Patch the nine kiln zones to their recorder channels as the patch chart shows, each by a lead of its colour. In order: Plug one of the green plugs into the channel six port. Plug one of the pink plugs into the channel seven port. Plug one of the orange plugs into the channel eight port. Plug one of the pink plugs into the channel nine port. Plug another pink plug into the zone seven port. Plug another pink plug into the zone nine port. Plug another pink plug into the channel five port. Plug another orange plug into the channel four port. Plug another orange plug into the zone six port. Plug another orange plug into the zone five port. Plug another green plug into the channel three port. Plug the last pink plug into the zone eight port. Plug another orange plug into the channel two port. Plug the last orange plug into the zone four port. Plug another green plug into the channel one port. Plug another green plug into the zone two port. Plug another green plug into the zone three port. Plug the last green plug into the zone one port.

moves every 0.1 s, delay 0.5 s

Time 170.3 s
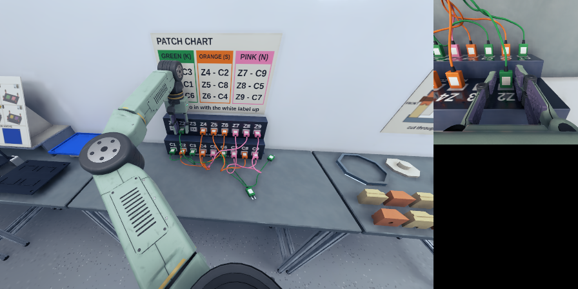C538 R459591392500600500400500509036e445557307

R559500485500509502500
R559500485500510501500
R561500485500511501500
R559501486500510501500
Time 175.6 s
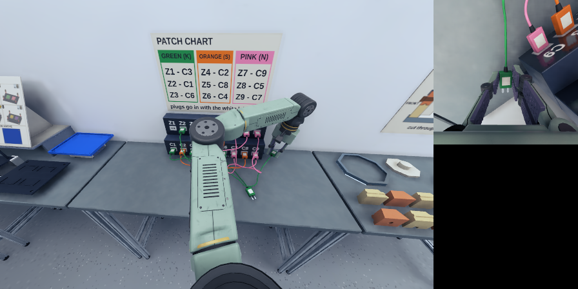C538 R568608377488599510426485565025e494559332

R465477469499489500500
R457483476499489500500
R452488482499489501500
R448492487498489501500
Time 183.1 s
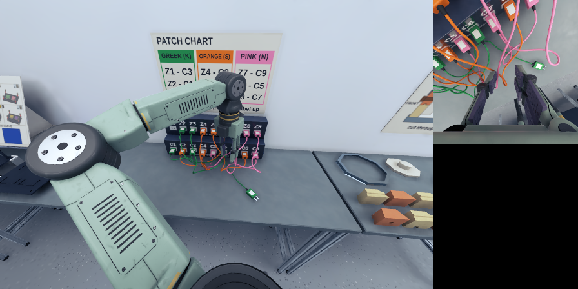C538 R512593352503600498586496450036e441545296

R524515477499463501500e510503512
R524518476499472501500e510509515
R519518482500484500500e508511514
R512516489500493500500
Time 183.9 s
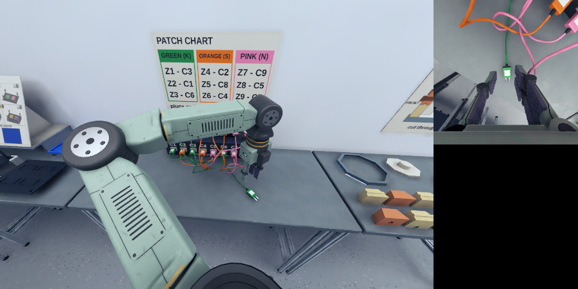C538 R531604334500600500582500558036e446548304

hold
R500509500
R500518500
R499524500
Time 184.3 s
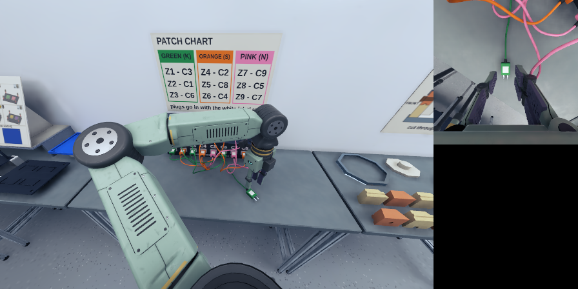C538 R533608332500600500580500561036e447550306

R499524500
R500522500
R500519500
R500514500500500499500
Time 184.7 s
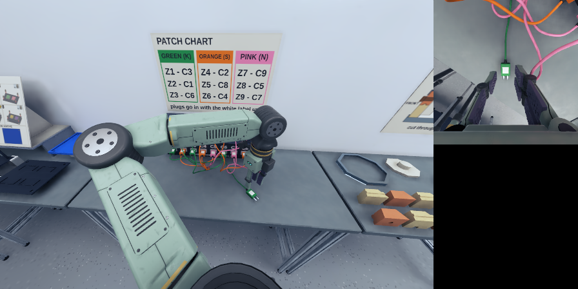C538 R533611332500600500580500560036e447552307

R500509500
R500505500
hold
hold
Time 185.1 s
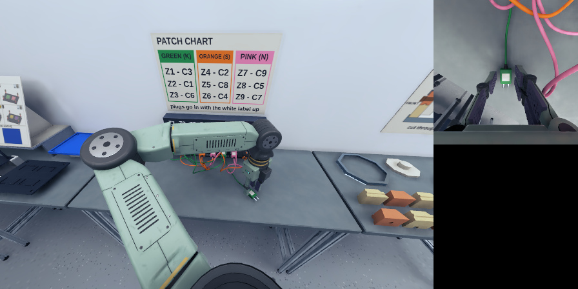C538 R533621333500600500580500560036e447555308

R500500500500500500464
hold
hold
hold
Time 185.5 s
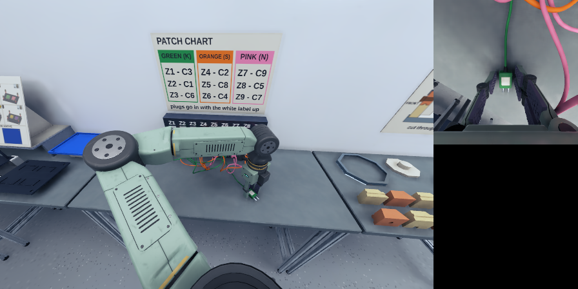C538 R533623332500600500580500560036e446557308

hold
hold
hold
hold
hold
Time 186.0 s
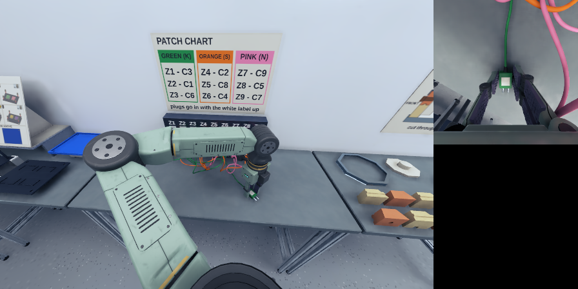C538 R533623332500600500580500560025e446557308

hold
R499487500500505500500
R498474501500513500500
R496465502500526500500e498498497
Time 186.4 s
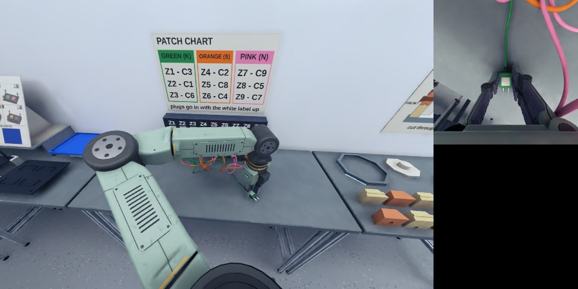C538 R533623332500600500580500560024e446557308

R493464503500537500500e497503498
R486466504500544500500e494507496
R480470504500545501500e490510494
R474476504500545501500e486502486
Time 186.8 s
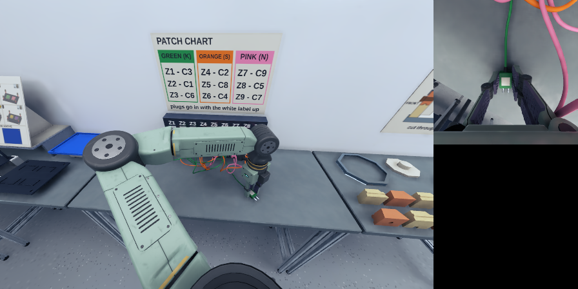C539 R533622332500600500581500558024e446556308

R471480504500546501500e484495480
R468483504500545500500e483492476
R467484505500546500500e484492475
R468485505500545500500e486489474
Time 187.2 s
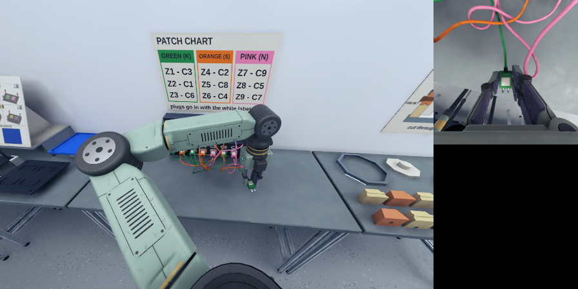C539 R530607334501600500599499515024e444557306

R468485505500545501500e488492477
R468485506500545501500e489492478
R468486508500546500500e490496481
R468488511500546500500e492496483
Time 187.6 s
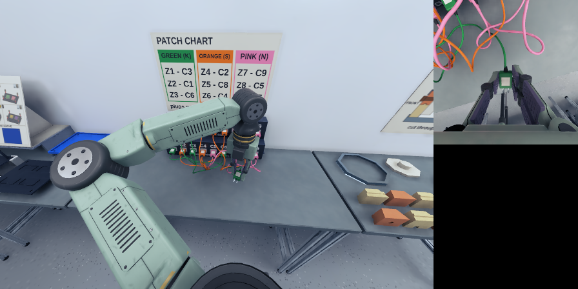C538 R518598335501600500587500451024e438556298

R470491514500545500500e495496487
R471493519501545501500e497497492
R473494522501545501500e500494495
R474496525500545500500e501500502
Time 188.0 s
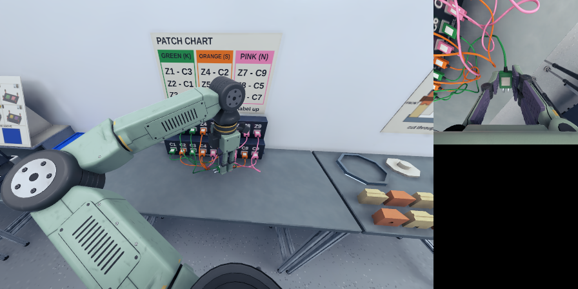C538 R503591338500600500533500405024e431553286

R475498526500546500500e503497503
R476499527501546500500e503501507
R477498527501545500500e504496505
R476498528501546500500e505500509
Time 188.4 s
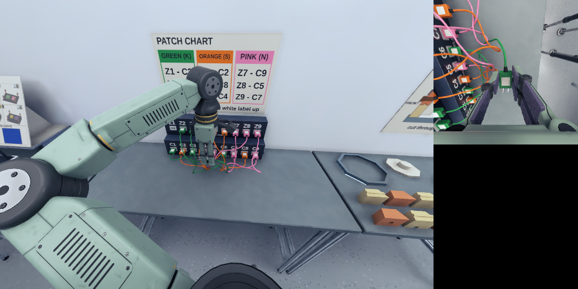C538 R490587344500600500469500405024e430551282

R475498529501545501500
R474499530501537501500
R475498529501528500500
R479498525501517500500
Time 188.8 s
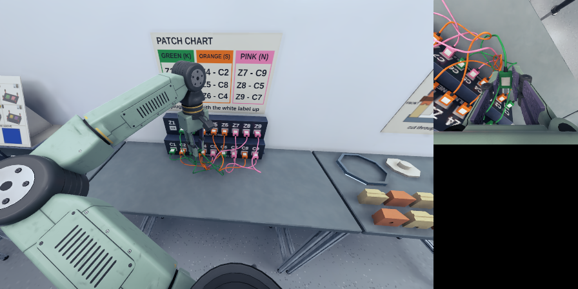C539 R481586353501600499423500436024e430551284

R485499518501507501500
R492499510501502501500
hold
R500500500
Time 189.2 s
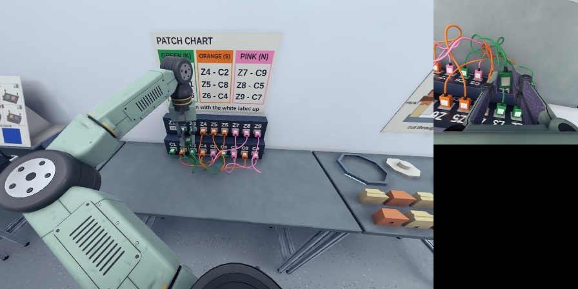C538 R471585365501600499400500492024e432553289

hold
hold
hold
hold
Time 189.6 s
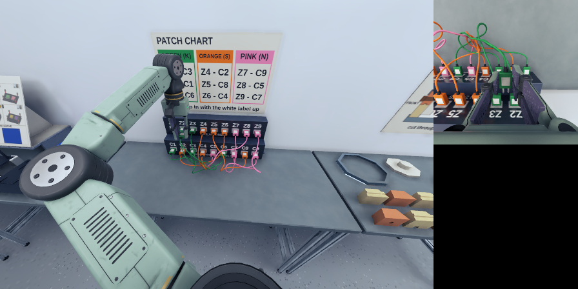C538 R464585373500600500400500508024e435554293

hold
B500502500
B500509500
B500519500
B500528500
B500534499
B500534499
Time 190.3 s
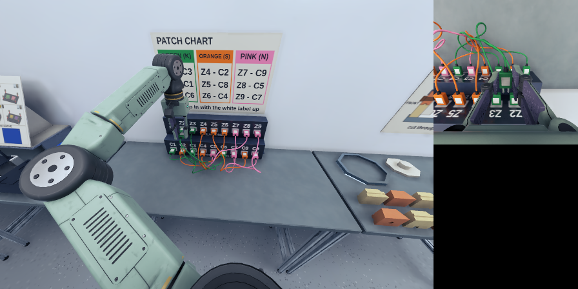C538 R464585373500600500400500508024e434554293

B500529500
B500520500
hold
hold
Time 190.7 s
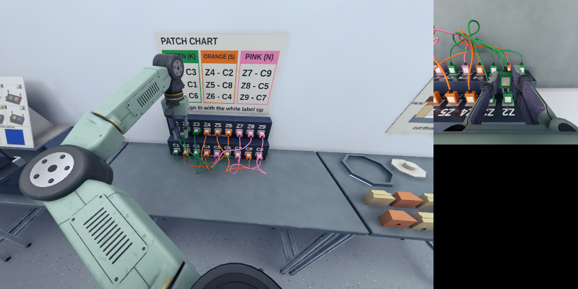C538 R464585373500600500400500508024e433554294

hold
hold
hold
hold
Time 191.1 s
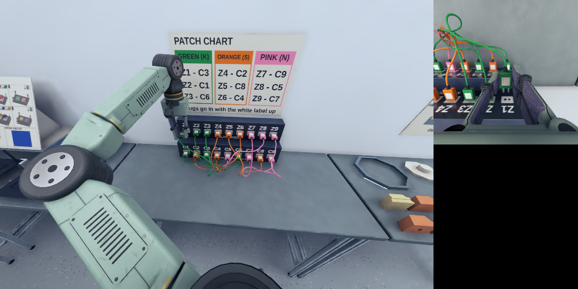C539 R464585373501600500400501508024e435554293

hold
R500507508
R500515515
R500517520
